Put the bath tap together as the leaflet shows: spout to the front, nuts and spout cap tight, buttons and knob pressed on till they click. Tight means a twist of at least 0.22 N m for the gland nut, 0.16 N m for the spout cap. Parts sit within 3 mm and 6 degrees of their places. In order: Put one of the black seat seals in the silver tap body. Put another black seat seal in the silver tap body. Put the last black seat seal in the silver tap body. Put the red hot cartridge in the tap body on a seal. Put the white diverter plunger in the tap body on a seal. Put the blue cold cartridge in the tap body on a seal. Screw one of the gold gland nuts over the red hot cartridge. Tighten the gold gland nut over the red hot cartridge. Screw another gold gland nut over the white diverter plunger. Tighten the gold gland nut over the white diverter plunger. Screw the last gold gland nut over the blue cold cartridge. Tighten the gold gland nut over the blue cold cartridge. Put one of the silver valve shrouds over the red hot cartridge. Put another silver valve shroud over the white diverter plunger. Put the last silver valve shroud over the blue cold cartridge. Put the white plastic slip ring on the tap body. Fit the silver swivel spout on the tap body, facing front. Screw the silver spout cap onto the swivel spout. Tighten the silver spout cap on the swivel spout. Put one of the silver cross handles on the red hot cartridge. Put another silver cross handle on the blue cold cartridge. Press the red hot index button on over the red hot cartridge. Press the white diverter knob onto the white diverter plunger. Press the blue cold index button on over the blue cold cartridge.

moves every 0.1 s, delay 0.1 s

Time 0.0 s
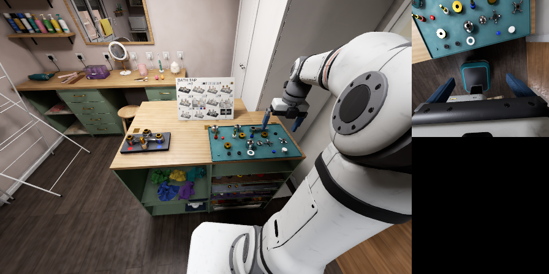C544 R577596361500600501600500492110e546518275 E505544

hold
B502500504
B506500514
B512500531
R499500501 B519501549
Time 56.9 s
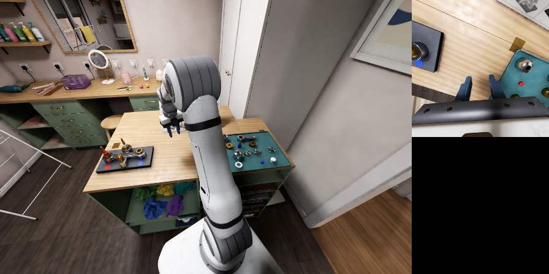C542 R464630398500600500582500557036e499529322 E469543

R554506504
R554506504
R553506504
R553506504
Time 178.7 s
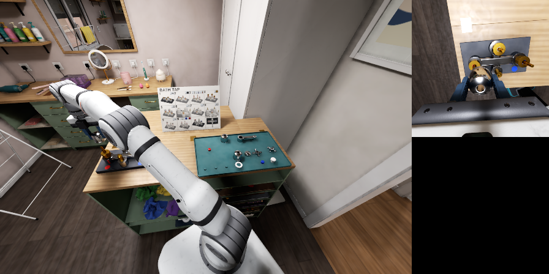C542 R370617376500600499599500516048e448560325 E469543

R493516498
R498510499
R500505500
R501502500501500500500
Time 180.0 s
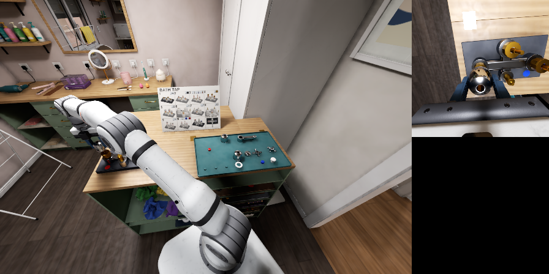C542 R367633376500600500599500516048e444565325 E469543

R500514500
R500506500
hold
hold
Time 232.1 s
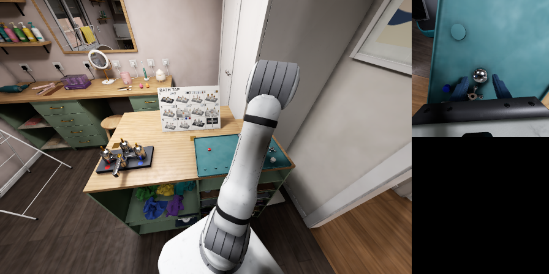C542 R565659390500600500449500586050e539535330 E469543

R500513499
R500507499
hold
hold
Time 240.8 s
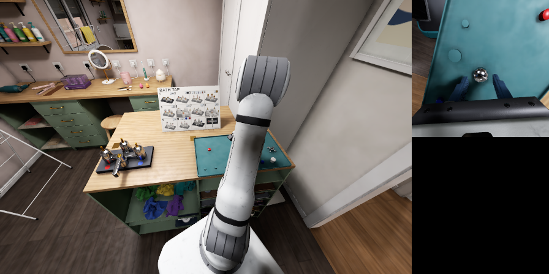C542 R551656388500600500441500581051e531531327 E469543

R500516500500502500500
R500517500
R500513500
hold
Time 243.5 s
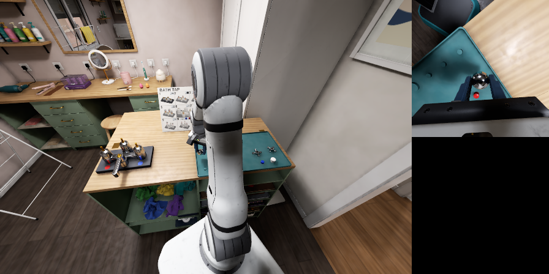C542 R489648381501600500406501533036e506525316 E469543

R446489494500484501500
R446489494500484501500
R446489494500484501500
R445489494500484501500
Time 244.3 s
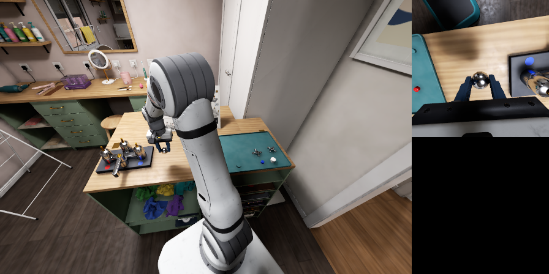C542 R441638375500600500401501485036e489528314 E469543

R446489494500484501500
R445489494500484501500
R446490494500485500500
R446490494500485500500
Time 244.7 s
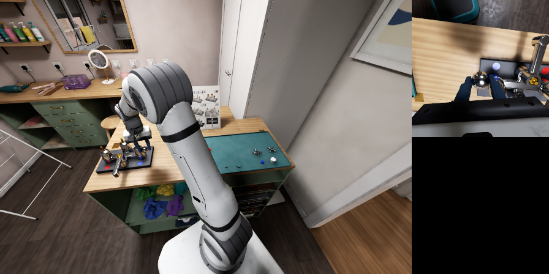C542 R420634373500600500406500465036e480531315 E469543

R447490494499485501500
R450490494499485501500
R456492494500487501500
R466501496500490500500
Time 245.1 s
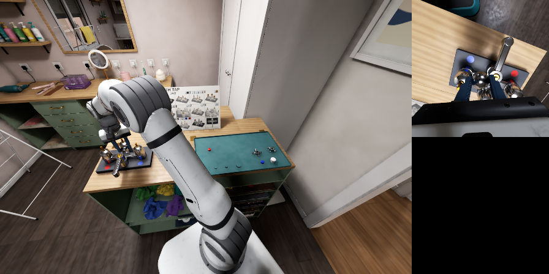C542 R398630370500600500417500445036e468538317 E469543

R477509497500493500500
R488511499
R497509499
R501505500
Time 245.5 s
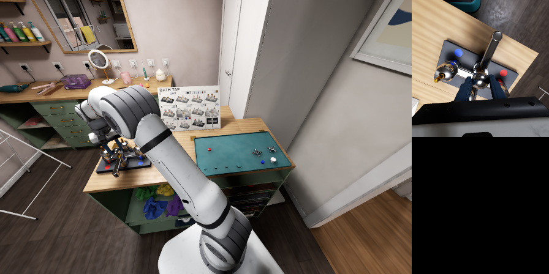C542 R389633369501600500422500438036e461544318 E469543

hold
hold
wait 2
R500507500
R499513500
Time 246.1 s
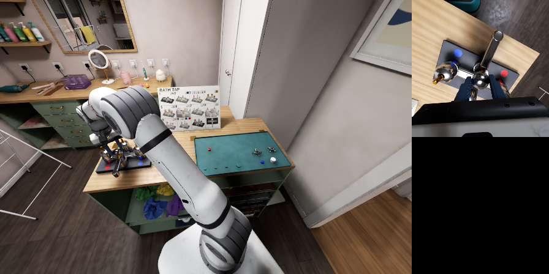C542 R389634369500600500421500438036e460544319 E469543

R499513500
R500509500
R501505499
hold
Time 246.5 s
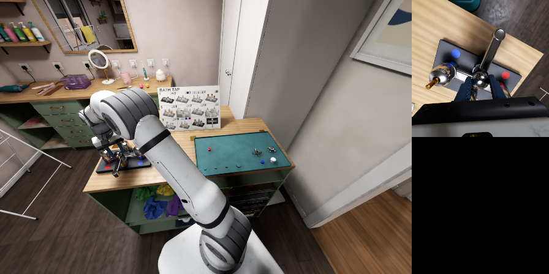C542 R389639369500600500421500438036e459546319 E469543

hold
R500501500500522500500
R500501500500545500500
R500501500501555500500
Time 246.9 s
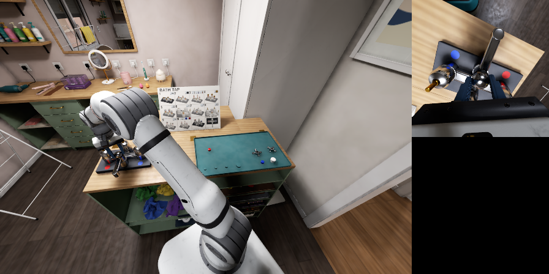C542 R389640369500600500410500457036e459546319 E469543

R500501500501556500500
R501501500501555500500
R501501500500555499500
R501501500500555499500
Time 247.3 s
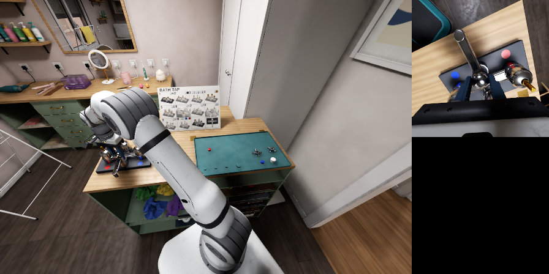C542 R389640369499600500404499527036e459545319 E469543

R501501500501556499500
R501501500501556499500
R501501500500555499500
R501501500500555499500
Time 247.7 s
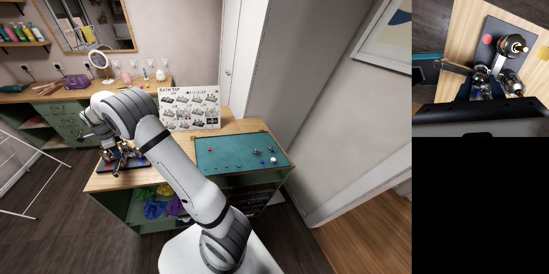C542 R389640369500600500464500593036e459546319 E469543

R501501500501556499500
R501501500501556499500
R501500499500555500500
R501500499501555500500
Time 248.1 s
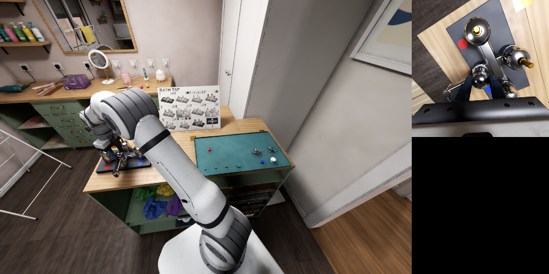C542 R389640369500600500535500594036e459546319 E469543

R501500499501555499500
R501500499500555499500
R501500499500555499500
R501500499500556499500
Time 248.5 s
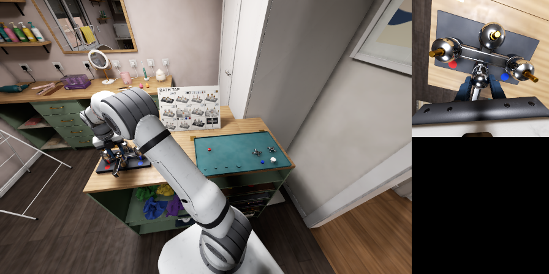C542 R389640369499600500592501538036e459546319 E469543

R501500499500556499500
R501500499500555499500
R501500499500555499500
R501500499500555499500
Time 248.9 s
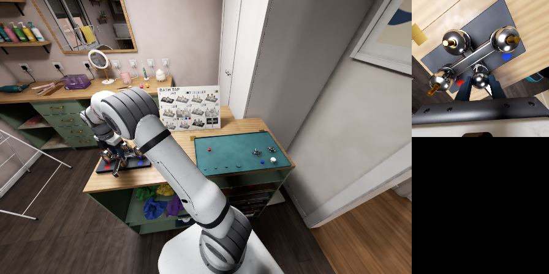C542 R389640369499600500586501449036e460545319 E469543

R500500499500555498500
R500500499500555498500
R500500499500555499500
R500500499500555500500
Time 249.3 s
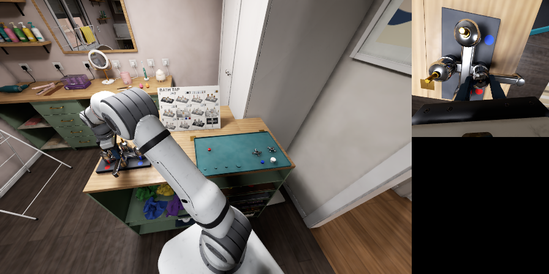C542 R389640369500600500530500405036e459546319 E469543

R500500499500551500500
R500500500500532500500
hold
hold
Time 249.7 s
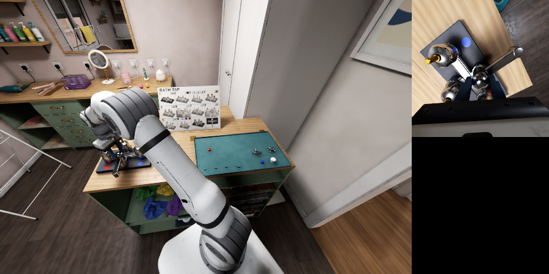C542 R389640369500600500462500407036e459546319 E469543

hold
R500500500500500500514
R500500500500500500507
hold
hold
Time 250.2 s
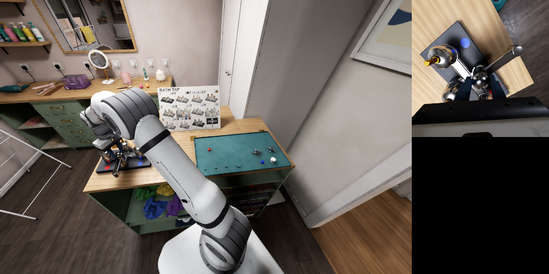C542 R389640369500600500462500407041e459546319 E469543

hold
hold
R500500500500488500500
R500500500500467500500
R500500499500452500500
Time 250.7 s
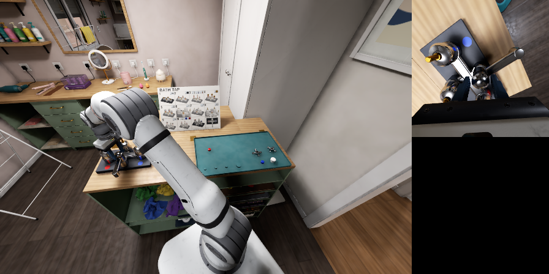C542 R389640369500600500475500403043e459546319 E469543

R500499499500447500500
R501499500499447500500
R501500500499447500500
R500500500499446500500
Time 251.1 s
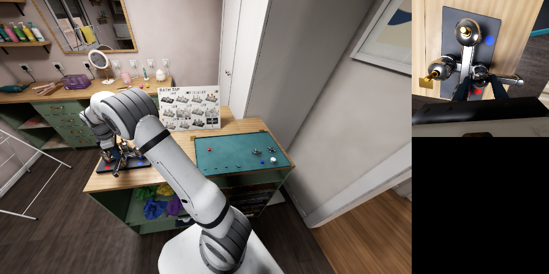C542 R389640369500600500560500420043e459546319 E469543

R500500500500446500500
R500500500500447501500
R500499500499447500500
R500499500499447500500
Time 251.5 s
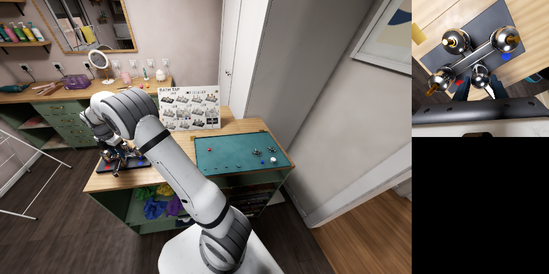C542 R389640369500600500599500487043e459546319 E469543

R500500500499447500500
R501500500500446500500
R500500500500446500500
R500500500499447500500
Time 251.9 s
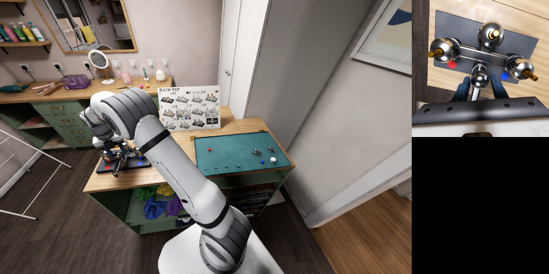C542 R389640369500600500578500563043e459546319 E469543

R500500500499447500500
R500500500499447500500
R500499500500446500500
R500499500500446501500
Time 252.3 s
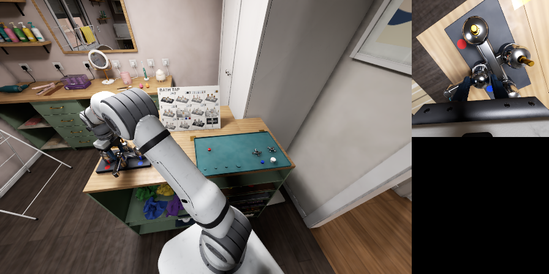C542 R389640369500600500519500598043e459546319 E469543

R500500500499447501500
R500500500499447500500
R500500500500447500500
R500499500500447500500
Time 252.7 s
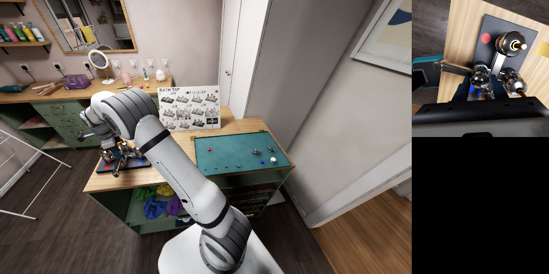C542 R389640369500600500434500575043e459546319 E469543

R500499500500446500500
R500500500499446500500
R501500500499447500500
R501500500500459501500
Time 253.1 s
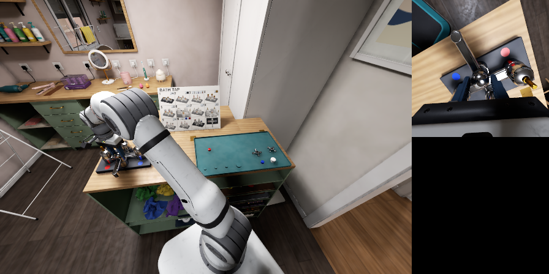C542 R389640369500600500400500504043e459546319 E469543

R500500500500480501500
R500499500500495500500
hold
R500500499500500500484
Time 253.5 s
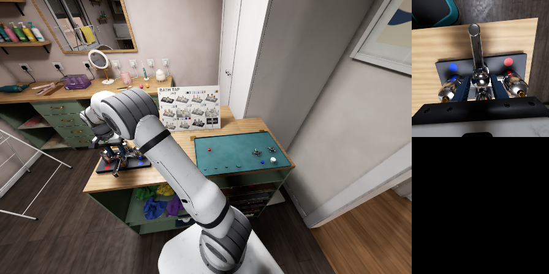C542 R389640369500600500401500487043e459546319 E469543

hold
R500500500
hold
R500500500500513500500
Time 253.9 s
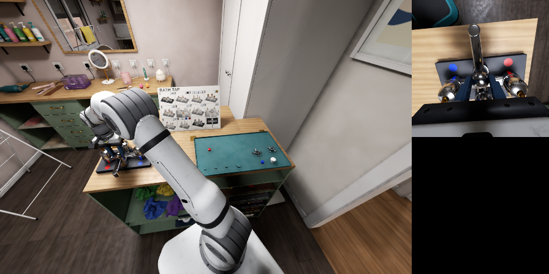C542 R389640369500600500401500486036e459546319 E469543

R500500500500534500500
R500500500501548500500
R500500500501553500500
R501500500500554499500
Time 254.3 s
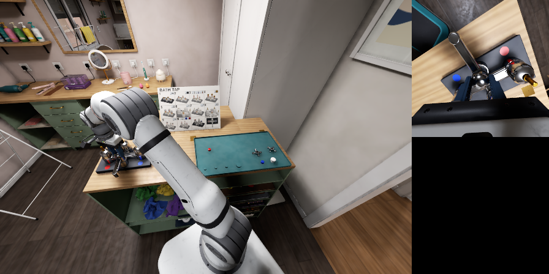C542 R389640369500600500412500548036e459546319 E469543

R501500500500553499500
R501500500501553499500
R501500500501554499500
R501500500500554499500
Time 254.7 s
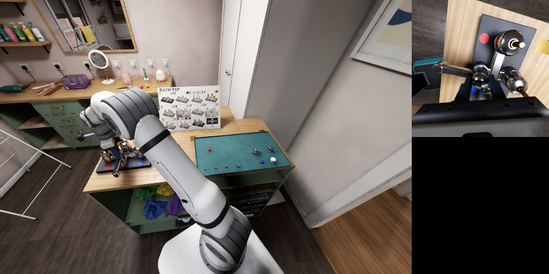C542 R389640369500600500474500596036e459546319 E469543

R501500500500553500500
R501500500501553499500
R501500500501554499500
R501500500501554499500
